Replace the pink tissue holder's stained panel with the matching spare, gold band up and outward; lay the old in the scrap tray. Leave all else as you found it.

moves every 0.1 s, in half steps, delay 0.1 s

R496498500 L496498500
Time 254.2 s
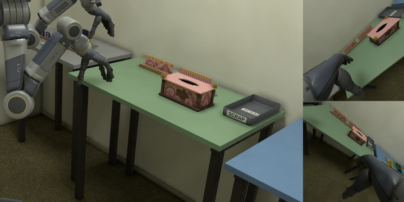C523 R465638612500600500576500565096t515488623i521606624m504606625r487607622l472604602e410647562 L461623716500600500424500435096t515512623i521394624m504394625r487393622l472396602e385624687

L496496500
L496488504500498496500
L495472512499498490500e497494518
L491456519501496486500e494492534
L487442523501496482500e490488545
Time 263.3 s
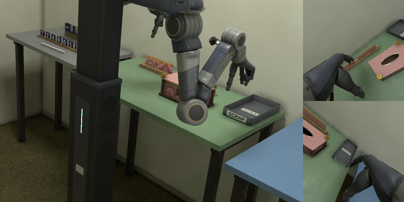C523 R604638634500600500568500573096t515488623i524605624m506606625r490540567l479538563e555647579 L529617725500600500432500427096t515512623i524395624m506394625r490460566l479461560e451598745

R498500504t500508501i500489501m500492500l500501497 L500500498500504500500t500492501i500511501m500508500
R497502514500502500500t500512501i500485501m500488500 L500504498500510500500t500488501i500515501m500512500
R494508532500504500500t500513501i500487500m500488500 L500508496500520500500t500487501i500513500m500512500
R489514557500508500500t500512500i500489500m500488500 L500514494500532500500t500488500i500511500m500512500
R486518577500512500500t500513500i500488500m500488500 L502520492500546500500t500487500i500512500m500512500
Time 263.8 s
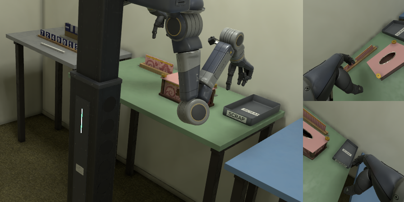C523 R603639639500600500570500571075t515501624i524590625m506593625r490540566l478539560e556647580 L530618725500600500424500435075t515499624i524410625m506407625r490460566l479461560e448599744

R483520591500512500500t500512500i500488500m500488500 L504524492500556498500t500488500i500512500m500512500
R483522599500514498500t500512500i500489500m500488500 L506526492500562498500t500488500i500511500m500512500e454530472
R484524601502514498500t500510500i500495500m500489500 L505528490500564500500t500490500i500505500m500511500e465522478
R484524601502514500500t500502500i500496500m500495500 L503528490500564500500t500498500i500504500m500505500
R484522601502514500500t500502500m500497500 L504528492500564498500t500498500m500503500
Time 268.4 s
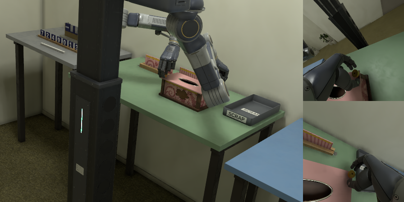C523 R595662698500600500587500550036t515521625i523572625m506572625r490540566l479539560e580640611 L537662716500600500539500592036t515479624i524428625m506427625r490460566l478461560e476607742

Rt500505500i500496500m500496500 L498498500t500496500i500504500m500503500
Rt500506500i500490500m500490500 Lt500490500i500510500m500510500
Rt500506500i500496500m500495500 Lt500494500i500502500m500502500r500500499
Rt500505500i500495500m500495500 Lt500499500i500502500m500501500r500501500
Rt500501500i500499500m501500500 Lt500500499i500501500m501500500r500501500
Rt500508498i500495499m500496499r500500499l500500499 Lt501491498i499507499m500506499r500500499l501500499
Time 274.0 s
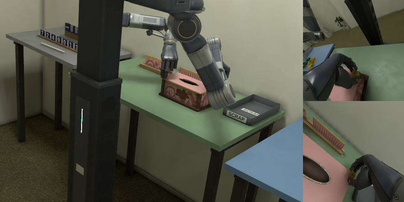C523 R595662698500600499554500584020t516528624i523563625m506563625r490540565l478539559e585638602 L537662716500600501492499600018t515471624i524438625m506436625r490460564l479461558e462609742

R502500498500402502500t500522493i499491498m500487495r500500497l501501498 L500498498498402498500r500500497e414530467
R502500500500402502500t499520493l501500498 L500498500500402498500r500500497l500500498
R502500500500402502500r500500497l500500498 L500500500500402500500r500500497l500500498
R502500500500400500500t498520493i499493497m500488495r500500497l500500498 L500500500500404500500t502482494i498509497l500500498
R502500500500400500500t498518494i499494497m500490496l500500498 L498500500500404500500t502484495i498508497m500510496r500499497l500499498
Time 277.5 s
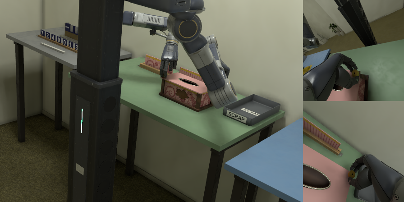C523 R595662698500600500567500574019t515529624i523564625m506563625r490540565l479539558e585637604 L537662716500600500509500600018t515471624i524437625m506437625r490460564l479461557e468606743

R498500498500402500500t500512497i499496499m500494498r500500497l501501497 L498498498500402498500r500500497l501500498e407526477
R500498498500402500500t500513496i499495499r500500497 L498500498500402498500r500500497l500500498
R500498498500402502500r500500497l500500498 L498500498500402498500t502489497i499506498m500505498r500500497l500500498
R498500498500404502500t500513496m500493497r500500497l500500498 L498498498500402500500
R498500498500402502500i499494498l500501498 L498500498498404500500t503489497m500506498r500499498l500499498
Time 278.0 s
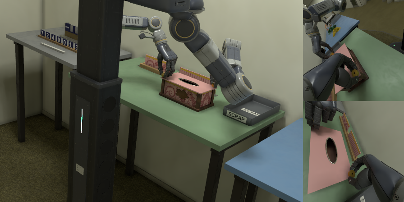C523 R595662698501600499483501599018t516531624i523565625m506564625r490540561l479540554e596627597 L537662716500600501427499568018t514470624i524437625m506436625r490460559l479460554e443614736

R498500498500402502500 L498500498498404500500t503488497i499507498m500507498
R498498498500402500500r500501498l500501499 L498500498500404500500t503486496i499508498
R498498498500402500500e521450585 L498500498502402500500t503485496m500508498r499499499l500499499
R496498498500402500500t499510497i499495499m500494498l500501499 L498500498500402500500m500508497
R498498496500402500500t499508498i500497500m500495499r500501499 L500500500500402500500r500499499l500499499
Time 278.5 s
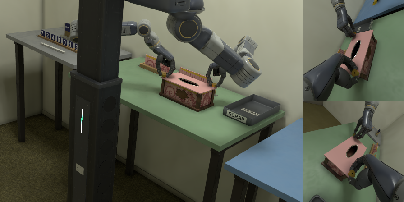C523 R595662698500600499412501547018t515531624i523564624m506564624r490540557l479541552e604615614 L537662716500600500401500485018t514470624i524438625m506436625r490459557l478459552e435626723

R498498496500408502500t500506499i500498500m500496499 L498500500500408502500t503489497i499506498m500506498
R498498498500442502500t501503500i500499500m500499500 L496500498502440502500t501496499i500502500m500501500
R498498498500484500500t501500500i500501500m500501500r500499501l500499501 L496500498502482502500t499500500i500499500m500499500r500501501l500501501
R498500496500536498500t500499500i500503500m500503500e510510463 L498500498500536502500t500502500i500498500m500498500
R498500496500578498500t500498499i500504499m500504499 L498502498500578502500t500503500i500496500m500497500
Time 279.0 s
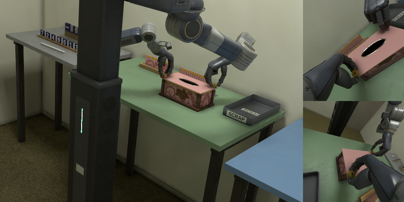C523 R595661698500600500401500488021t516529624i524565625m506564625r490541557l478541551e603607632 L537661716501600501428501431020t515471624i525437626m507436626r490459557l478459551e445640710

R498500496500598500500m500503500 L496502498500596502500t500504500i500495500m500496500
R500500498502600500500t500499500i500501500m500502500e495548404 L496500498500600502500t500504500i499495500m500495500r500500502l501501502
R500498500502598500500t500498500m500502500 L498498500500598500500i499496500r500499505l501502503
R500498500500596500500t500498500i500500501m500502500r500500503l501499502 L500500500500598500500r500500505l501501505e508424564
R498500498500596500500t500498500i500501500r500499504l501499505 L500498500498598500500
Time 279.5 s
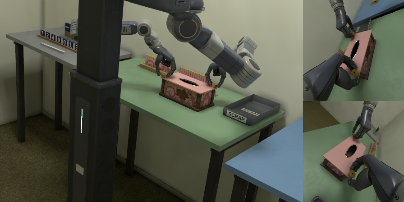C523 R595662698500600500424501565027t515526624i524568625m506568625r490540558l478541552e603618609 L537662716499600501400499506031t515476624i524430626m507430625r490459560l479460554e435619728

R498498498502598500500i500502501 L500496500498598498500r500500502l500500503
R498498498502598500500t500499501m500501501r499501504l500500503 L500498500498598498500r500500502
R498498498500598500500t500503501i500497501m500497501r500501505l500500503 L500500498500598500500t500495500i500505500m500505500r500500503l500500502
R498498500500598500500t500504500i500494499m500496500 L500498498500598500500i500506500
R500500500500598498500t500506500i500493500m500495500r500500502e465536528 L500498498500598500500t500495500i500506500m500506500e596474527
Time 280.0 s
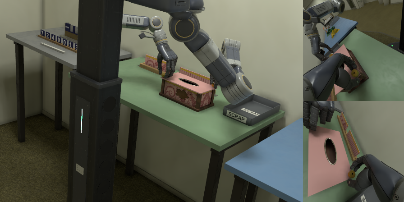C523 R595662698500600500505500600030t515525625i524569626m506569626r490540564l479539558e594629596 L537662716500600501444499583030t515476624i524431626m507430626r490460565l479461559e448610740

R500500498500598498500t500502500i500498500m500499500 L500498498500596500500t500495500i500504500m500505500
R500500498500592500500t500505498i500498499m500498499r500500499 L500500498500590500500t500496499i500503499m500502499
R500500498498558500500t501511497i499496498m500496498r500500497l500500498 L500500498500558500500t501490497i499504498m499504498r500500498l500500498e560480505
R500500498498516498500t502516496i499493498m500494498 L500500498500516500500t500484495i499506498m499506497r500500497l501500497
R500500496498464498500t502514496r500500497l501500497e517488477 L498500498500462500500
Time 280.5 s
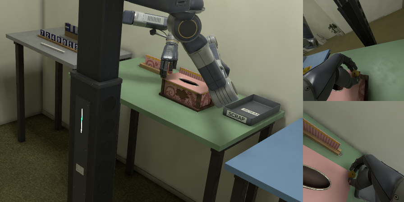C523 R595662698499600501574500567020t514529624i524563625m506565625r490540565l479539559e586637606 L537662716500600500519500598020t516471624i524437625m506436625r490459565l479461559e471603744

R500500496498422500500t502515496m499493498r500500497 L498498496502420500500t498491497i499505499m500505498r500500497l501499497
R500500496498404500500i499493498r500500497l501501498 L498498498502404500500t499491498r500500497e405528485
R500500498500402500500r500500497l500500498 L500498498500402498500t501490498l500500498
R500500498500402502500r500500497l500500498 L500498500500402498500r499500497l500500498e410520475
R502500498500402502500 L500500500500404500500
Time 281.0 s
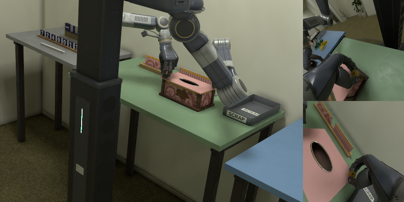C523 R595662698501600499520501598018t516531624i524563625m506564625r490540560l479540555e593630597 L537662716500600501456499590019t514471624i523438625m506435625r491460561l479460555e452609741

R502500498500402502500t499514496r500501498l500501498 L500500500500406500500r500499497l500499498
R500500500500404500500 L498500500500406498500l500499498
R500500500500406500500 L498500500500406500500m500507498r500499498
R500500500500406502500r499501499l500501499 L498500500500408500500t502488496i499506498m500508497r499499499l500499499
R500500500500404502500 L498500500500406500500t502486496i499507498m500509497
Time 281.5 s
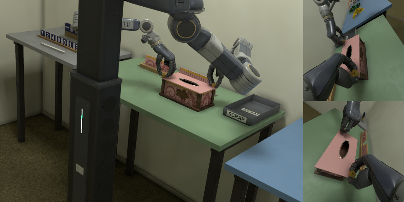C523 R595662697501600499437501578018t516531624i524563625m506564625r491541558l479541552e603619604 L537662715500600501403500523019t514470624i523437625m506435625r490459557l478459552e435614732

R498500500500402502500e511450596 L498500502500404500500r500499499
R498500500500402500500r500501499 L498500502500402500500t502487496r500499499
R498500500500404500500 L498500502502404500500
R496498500498432502500 L496498502502434500500
L496498502502472502500
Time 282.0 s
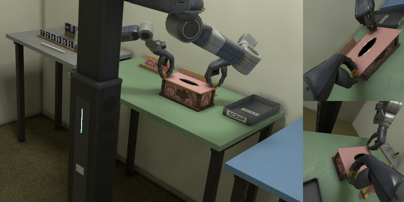C523 R595662697501600500400501500018t516531624i524562625m506564625r490542556l478542551e604607628 L537662715501600500421500439018t515469624i524437625m507435625r490457556l478458551e443635716

R496498500500494500500t498513496r500501499
L496500500
hold
hold
hold
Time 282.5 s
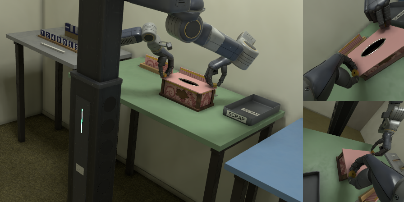C523 R595661698500600500401500488018t515531624i524562625m506564625r490543556l478542551e604606632 L537661716500600501429500430018t515469624i524437625m507435625r490457556l478458551e446638714

R496500500
R494500500
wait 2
R496500500500498500500t498512497i499495499 L498500500500500500500t501489497m499507497
R496500500500504500500t499505499i500498500m500498499 L498500500500506500500t500495499i500503499m500503499
R496500500500540500500t500499500i500501500m500501500e510512463 L498500500500540500500t500501500i500499500m500499500
R496500500500578500500t500499500i500502500m500502500 L496500500500578500500t500502500i500498500m500498500
R498500498500596500500t500498500i500503500m500503500 L496500500500596500500t500502500i500496500m500497500
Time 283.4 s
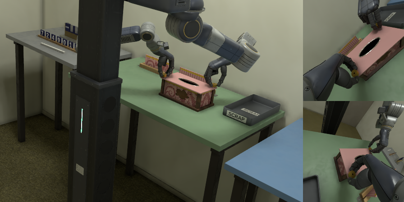C523 R595662698500600500400500507021t515528624i524563625m506565625r490543556l478542551e604607629 L537662716500600501416500445021t516471624i524436625m506434625r490457556l478458551e443635716

R498500498500598500500t501497500i500504500m500504500e497546404 L498500498500598500500t499503500i500496500m500496500
R498498498502596500500t501496500i500505500m500504500r500499504l500499502 L498496498498596500500t500504500i500495500m500496500r500500503l501502502e486406569
R500498498502592500500i500504500l501497503 L500496500498594498500r500501504l501503503
R500498496500592500500r500498507l501498505 L502496500498592498500r500503504l500502505
R498498498500592500500m501501500l500499503 L502496500500592498500t500501500r500501505l500501504
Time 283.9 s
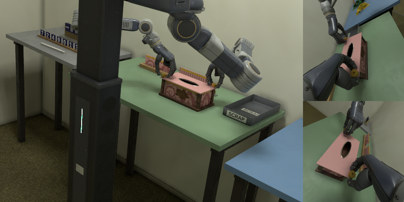C523 R595662698501600499451501587031t515524624i524569625m506570625r490541561l479539555e602620601 L536662716499600501408498539031t515476624i524430625m506429625r490459560l479461554e437609736

R498498498500594500500i500501500r500501503l500500502 L502496500500594498500
R498498498500596500500t500503500i500498500m500498500r500500503l500500504 L500498498498598498500t500498500i500503500m500503500r500500505l501500504
R498500500502598500500t500506500i500495500m500496500r500499503 L500498498498598500500t500495500i500505500m500505500
R498500500500598500500m500496500e463540524 L500498498500598500500i500505500m500505500e595482523
R500500498500598500500t500505500i500495500m500496500 L500500498500598500500t500496500i500505500m500505500
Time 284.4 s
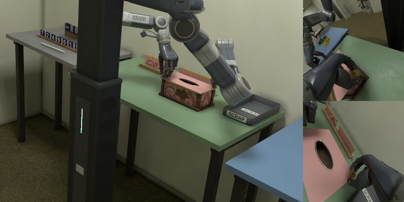C523 R594662698500600500528500596025t515527624i524566625m506568625r490540566l478539560e594629596 L537661716500600500464499593025t515473624i524433625m506433625r490460566l479461560e452606742

R500500498500596498500m500496500 L500500498500594500500t499500500i499500500m500501500e597474511
R500500498498566498500t500503499i499499500m500499500l500500499 L500498498500564500500t500496499i499502499m500502499r500500499l500500499
Rt501509497i499497498m500497498r500500498l501500498 Lt500489497i499504499m500504498r500500497l500500497
R500500496498474498500t502515495i499494498m500494497r500500497l501500497e511490483 L498500496502474500500t501485495i499507498m500506497l501500497
R500500496498428500500i499494498r500500497 L496500496502428500500t501486496r500500497l501499497
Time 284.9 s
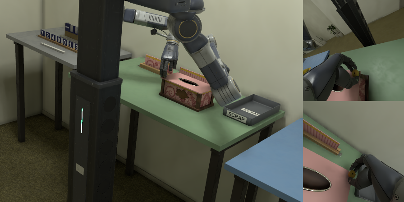C523 R594662698500600500573500568019t515530624i524563625m506565625r490540565l479539559e588635606 L537661716500600500517500598019t515471624i523436625m506436625r490460564l479461558e471601745

R500498496500406500500t501514496i499493499r500500497l501500497e537466448 L498500496500406500500t501486496i499507498m500506498r500500497l501499497e405524489
R500498498500402500500i499493498m500494498r500500497 L498498498500402498500t502486496r500500497
R500500498500402500500r500500497l500500498 L498498498500402498500r500500497l500500498e407518477
R498500498500402502500r500500497l500500498 L498500498500402498500t503486496r500499497l500500498
R500498498500404502500 L498500498500404500500
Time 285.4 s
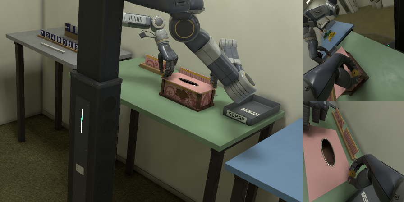C523 R595662698501600499487501599018t516531624i524563625m506565624r491540560l479539554e600623596 L537662716500600501430499571018t514470624i523437625m507437625r490460559l479460554e444607740

R498498498500408502500r500501497l500501498 L498498498500410500500r500499498l500499498
R498500498500412502500 L498500498500412500500
R498498498500414500500 L498500496500414500500
R498498498502412500500t500513496r499501499l500501499 L498500496500414500500t503486496r499499499l500499499
R496500498500408500500 L498500498500408500500
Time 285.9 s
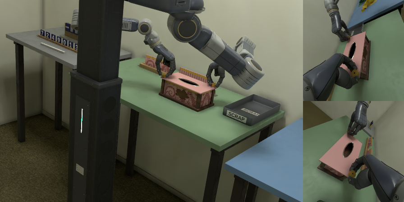C523 R595662698501600500418501558018t516531624i524563625m506565624r490541557l479540552e605614610 L537662716499600500400500497018t514470624i523437625m507437625r490458557l478459551e434616731

R496500498500404500500e503452598 L500500498502404500500
R496498498500402500500t500514496r500502499l500501499 L500500498502402500500r500499499
R496498498500416500500t500509498i499497499m500497499r500501500 L498500498500416500500t502491498i499504499m500504499
R496498498500454500500t500502500i500499500m500499500r500499500l500499500 L498500498500452500500t500498500i500501500m500501500r500501500
R498498498500500500500t500499500i500502500m500502500l500499501 L498500498502498502500t500501500i500499500m500499500r500501501
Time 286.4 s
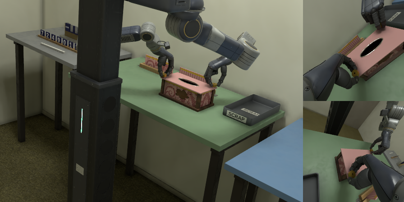C523 R595661698500600500401500489019t516529624i524563625m506564624r490542556l478542551e604605630 L537661716501600500427501431019t515471624i523437625m507437625r490457556l478458551e444634718

R498500498500550498500t500499499i500503500m500503500e511518453 L498500498502550502500t500502500i500497500m500497500
R498502498500586498500t500498499i500504500m500505500 L498500498500586502500t500503500i500496500m500496500
R498500496500598500500t500498500i500504500m500503500 L496502498500598502500i500496500m500496500
R500498498500596500500t500498500e499540406 L496500498500598500500i500497500m500497500r500500502l500501501
R500498498502592500500t500498500r500500501l501500501 L498500500498594500500t501502500i500498500m500498500r500502503l500501504e494402564
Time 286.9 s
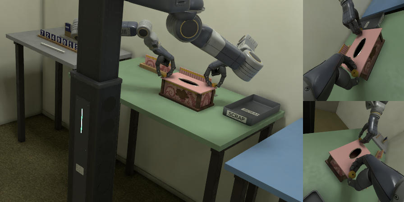C523 R594662698500600499412501547027t516526624i524568625m506568624r490541557l478541552e606612617 L537662716499600501401499484027t514475624i523432625m507432625r490458557l478458551e436622727

R500500498502590500500i500501500m500501500r500499504l501498503 L500498502498590500500i500498500m500498500r500501506l500501503
R500500498500590500500i500502501m500502501l501499505 L502496500500588498500l501501505
R498498498500588500500r500500506 L500496500500588498500r500501503l500500503
R496498498500590500500t500499500l500500503 L500498500498590500500r500500502l500500503
R498498498500592500500t500501501i500497500m500498500r500500505l500500503 L500498498498592500500t500498500i500501500m500502500r500500503l501501503
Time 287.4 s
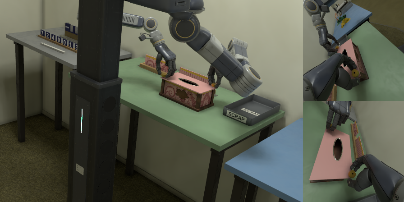C523 R595662698500600499476501597031t515524624i524570626m506570625r490540563l478540557e602620598 L537662716500600501422499563031t515476624i523430625m507430625r490460564l478460557e440604740

R500500500502594500500t500504501i500494500m500495500r500500503 L500498496500596500500t500495500i500504500m500505500
R500500500500596500500i500494500m500495500 L500500498500598500500e595486519
R498500498500598500500t500506500i500495500m500495500 L500500498500596500500t500496500i500504500m500505500
R500500498500596498500t500503499i500498499m500499499e471528560 L500500498500594500500t500501500i500504500m500504500e597478509
R500500498500566498500t500508498i499497499m500497499r500500498l501500499 L498498498500566500500t499500500i500499500m499500500
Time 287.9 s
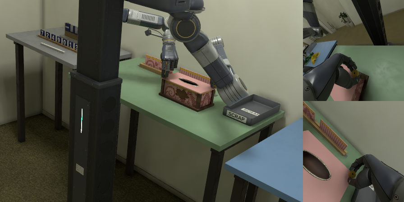C523 R594661698499600501560500580021t515529625i524564626m506566626r490540566l478539559e592631600 L537662716500600500500500600022t516472624i523435625m507435625r490460566l479461560e463602745

Rt501512496i499494498m499494497r500500497l501500497 Lt500493498i500501499m500502499r500500499l500500499
R500498496498474500500t501512496m499493497r500500497 L498500498502472500500t501486497i499504499m500504498r500500497l500500497
R500498496498430500500t501512496r500500497l501500497 L498500498502428500500t501486496m500506498e430516498
R500498496498406498500t500512496i499494498m500494498r500500497 L498498496500406500500t501488497r500500497l501500497
R502498496500400500500r500500497l500500498e546450457 L498498496500402498500t501487497i500506499m499507498r500500497e405518485
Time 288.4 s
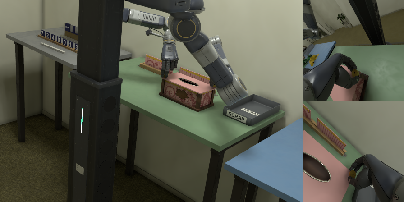C523 R594662698500600499541501591018t517531624i524562625m506565625r490540562l479540555e594630599 L537662716499600501477499597019t515470624i523436625m506436625r490460563l479461556e459602744

R502498496500402502500t499513497i499493498m500493498r500500497l500500498 L500500498500404498500t502485496i500506498m499508497r500500497l501499498
R502498498502404502500 L500500498500406498500i499506498r500500497l500499498e421508478
R502498498502410500500t498512496r500501497l500501498 L500498498500410500500m500509497r500500497l500500498
R502498500502414500500 L500498498500416500500m500508497l500500498
R502498500500416502500 L498500498500418500500
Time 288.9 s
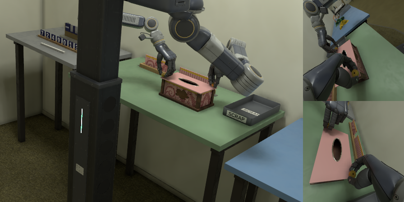C523 R594662697501600499466501594017t516531624i524562625m506565625r490540558l479540553e603619597 L537661716499600501415499553019t515470624i523437625m506436625r490460559l479460553e441604740

R502498500500418502500r500501499l500501499 L498500498500418498500t502484496r500499498l500499498
R500498500502416502500 L498500498500418500500
R500498500502410502500 L500500498500414500500
R500498500500406500500t498513496r499501499e505456596 L500500500500406500500m500509497r499498499l500499499
R498498500500402500500 L500500500500402500500
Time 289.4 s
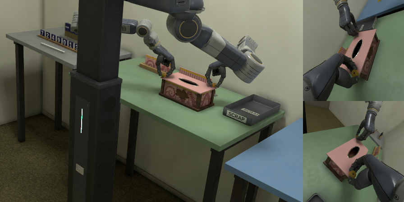C523 R595662697500600499409501541017t516531624i524561625m506564625r490541557l478541551e606612613 L537661716500600501402500478018t514470624i523437625m506436625r490460557l478459551e435615732

R498498500500406502500 L500500500500404500500
R498496502500438502500 L498500500500436500500
hold
R496498500502494500500 L496500500502496502500
hold
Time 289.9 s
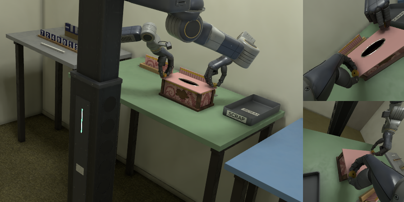C523 R595662698500600500401500488017t516530624i524561625m506564625r490542556l478542551e604604632 L537661716501600500429501430019t514470625i523437625m506436625r490458556l478458551e445633720

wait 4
L496502500
hold
hold
Rt498511497i499496499m501495498r500501500 L498500500500498500500t502488497i499505499m500507498r500499500
R496498500500504500500t499504499i500499499m500498499 L498500500500504500500t501495499i500502500m500503499
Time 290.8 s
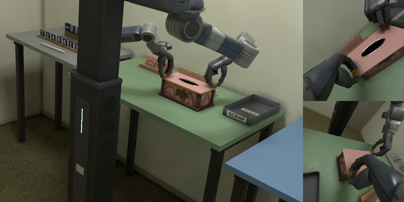C523 R595662698500600500401500487017t516530624i524561625m506564625r490542556l478542551e604604632 L537661716500600501429501430018t515470625i523436625m506436625r490458556l478458551e445633721

R496498500500540500500t500499500i500501500m500501500r500499500e512510463 L498502500500540500500t500501500i500499500m500499500r500501500
R496498500500578500500t500498500i500502500m499502500r500499500 L498502500500578500500t500502500i500498500m500498500r500501500
R498498500502594500500t500498500i500503500m500503500 L496502498500596500500t499502500i500497500m500496500
R500498498502596500500t501497500i500504500m500504500e503538404 L496500496500598500500t500504500i500496500m500495500
R500498498502592500500m500503500 L498496498500592500500t500505500i500494500m500496500r500501502l500500503
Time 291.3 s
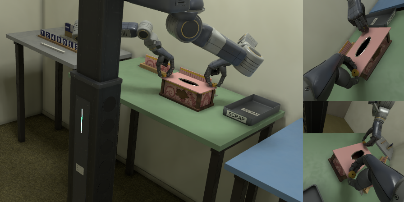C523 R595662698501600500406501534023t515527624i524563625m506566625r490542556l478542551e606610618 L537662716499600501405500470024t515472625i524434625m506434626r490458556l478459551e436620729

R500500498500586500500t500498500i500504500r500500501l500499501 L500496498498584498500i500494500r500501506l500501503e513404553
R498500498500582500500i500503500m500501500r500499502l500499504 L502496500498582498500t500501500i500498500l501502506e526440537
R498498498500580500500i500503500r500499506l500499503 L502496500500582498500i500502500l500501503
R498498498502582500500r500499504l501499506 L502496498500582498500r500500502
R498500498502586500500t499499500r500500503l501499504 L500498498498586500500r500500502l500500502
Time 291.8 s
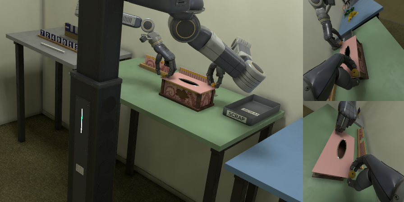C523 R595662698501600499466501594030t516524624i524569625m506570625r490540561l478540555e603618597 L537662716500600501416499554032t515477625i524429625m506430626r490459562l478460556e442600742

R498500498500590500500t499504500i499497500m501496500r500500505l501499504 L500500496498592500500t500493500i500504501m500506500r500500504l501501504
R498500498500594500500 L500500496500596500500i500504501e587496517
R500498500500598500500t500504500m500496500 L500500498500598500500t500494500i500506500m500506500
R500498500500600500500t500504500i500497500m500501500e467540554 L500498498500598500500t500497499i500503499m500502499e601482510
R500500498500590498500 L498498498500588500500t500492497i500504498m500503498r500500498l500500499
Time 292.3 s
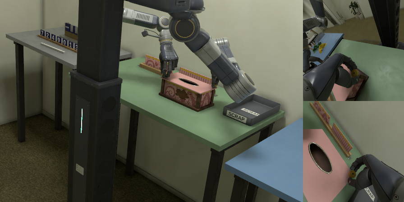C523 R595661698500600500550500587023t515528624i523567625m506566625r490540566l479539560e594629601 L537662716500600500488500599021t516471625i524435626m506435626r490460566l479461560e465599746

R500500496500556498500i500497500 L498498498500554500500t500487495i499505498m500505497r500500497l501500497
R500500496498512500500t501500500i500502501 L498498498502510500500t500484495i499506498m500506497r500500497
R500500496498458500500t501506498i500499500m500497499r500500499l500500499e519484473 L498498498502458500500t499488497i499505499m500505498r500500497l501499497e460504502
R500502496498418498500t502512496i499496498m500494498r500500497l500500497 L498498498502420500500t499491498i500504500r500500497
R500500496498404500500t501515496i499494498m500493498l501500497 L498498498500404500500r500500497l500500498e405512493
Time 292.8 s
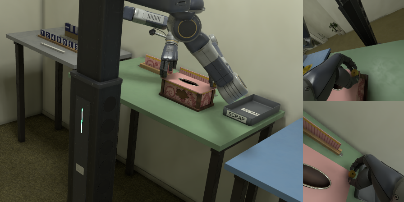C523 R594661698500600500559500581020t516531624i524565625m506567625r490540566l479539559e595629600 L537662716500600501499499600018t515469624i524436625m506435625r490460562l479460556e463599746

R500500498500402500500t500513496r500500497 L500498498500402498500i499503499r500500497l500500498
R502500498500404500500i499494499r500500497l501501497 L500500500500404498500l500500498e413504483
R502498500500406502500 L500500500500406498500r500499497l500499498
R500500500500410502500r500500497l500500498 L500498500500410500500
R500500500502414502500r500501497l500500498 L498500500500414500500e448526473
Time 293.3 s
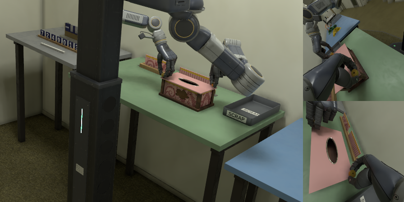C523 R595662697501600499483501599019t516532623i523565625m507566625r490540561l479540555e604617596 L536662716500600501427499568019t515470624i524436625m506435625r490459559l479460553e444600742

R500498500500416500500 L498500500500416500500m500505499r500499498l500499499e455570454
R498498500500414500500 L500500500500416500500t500490497i499504499e471584448
R498500500500412500500t499512496r500501498l500501498 L500500500500412500500t501488497i499505499m500507498r500499499l500499499
R496500500500408500500 L500500500502408500500t501487496i499506498r499499499
R496500500498404500500 L500500502502404500500t501486496m500508497
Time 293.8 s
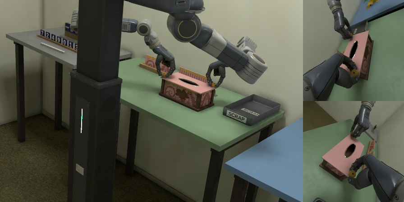C523 R595662698501600500417500556019t516531624i523564625m507566624r490541558l479540552e607610610 L537662716500600500400500495019t515470624i523436625m506435625r490458556l478459551e434615731

R496500498498400500500r499501499l500501499 L498500504502402500500
R496498498500418500500t499507498i500497499m500497499r500501500l500501500e485464589 L498498502502418500500t501492498i500503500m500504499
R496498498498456500500t500501500i500499500m500499500r500500501l500500501 L498498502502456500500t500499500i500501500m499500500
R496498498498504500500t500499500i500502500m500502500r500499501 L498500502502504500500t500501500i500499500m500498500
R496500496500554498500t500498500i500503500m500503500l500499500 L498500500502556502500t500502500i500497500m500497500
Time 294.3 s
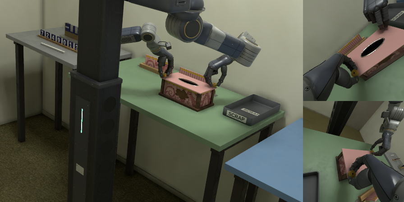C523 R595661698500600500401500488020t516530624i523565625m507566625r490542557l478541552e605603631 L537661716501600500428501431020t515471625i524437625m506435625r489457556l478458551e444634718

R498500496500588498500t500497500i500504500m500504500e515536411 L496500498500588502500t500503500i500495500m500496500
R498500498500598500500m500502500 L496500498500600502500t500503500m500496500
R498500498500596500500e503534408 L498500498500598500500t500503500r500501502l500500501
R500498498502590500500t499498500i500501500r500500503l501500502 L500498500498592498500i500498500r501503503l500500503
R500498498502586500500t499498500i500501500m500501500r500500504l501499505 L500496502498586498500t500502500r501502506l500501504
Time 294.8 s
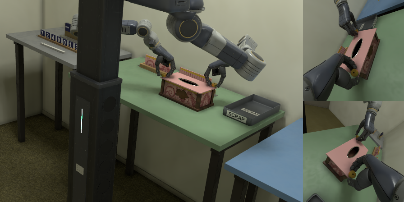C523 R595662698501600499417501556027t516526624i523569625m507569625r490541557l478541551e607611611 L536662716499600501400499494029t515475625i524432625m506430625r490458556l478458551e435615732

R498498498500584500500t499498500i500501500r500499503e491516440 L500496502500584498500r500501504l501502506e530452534
R498498498500584500500r500500502 L502496500500584498500r500500503l501502504
R498498498500586500500t500499500r500500502l500500502 L500498498498586500500r500500502l501501503
R498500498500588500500r500500505l500500504 L500498500500588500500t500498500m500501500r500500504l501501502
R498500498502590500500t500504500i500496500m500496500 L500498500500592498500t500494500i500504500m500505500e581494520
